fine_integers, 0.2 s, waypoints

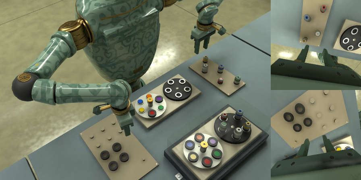R 430 -261 943, 0 1 -100, -96 26 0, 46. L 316 261 985, -1 0 -100, 0 -100 0, 47. Camera 936 -494 1764, -58 34 -74, 58 81 -8
42950,-26130,94324,-19055,24944,100,4589,31636,26069,98530,-31412,10,86,4734

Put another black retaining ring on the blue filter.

43195,-27592,94167,-17271,26212,102,4589,31691,25992,98507,-31447,-116,44,4734
